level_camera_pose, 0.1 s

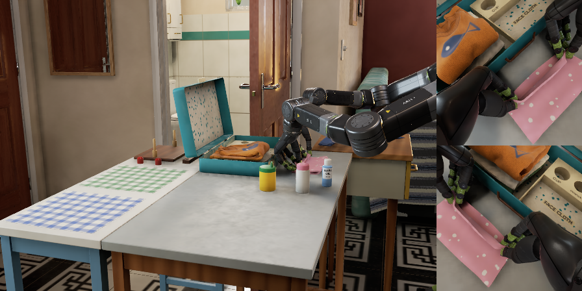R 318 432 1772, 30 89 -34, -95 32 3, 2, tips 15 34 126, 22 50 125, 3 51 126, -12 47 122, -28 49 110. L 261 432 1627, 44 90 5, 72 -32 -62, 0, tips 15 -37 126, 22 -49 125, 3 -50 126, -13 -47 122, -27 -49 109. Base. Camera 460, 0 22 98, 100 2 0
R579608693530589466405532503002t500500500i500500500m500500500r500500500l500500500 L565608657544590505572468438000t500500500i500500500m500500500r500500500l500500500 B500500500

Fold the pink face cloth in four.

R579608693530589466405532503000t501514496i499497499m501498499r500504500l499503500 Lt501489496i499502498m501501498r500497500l500496500
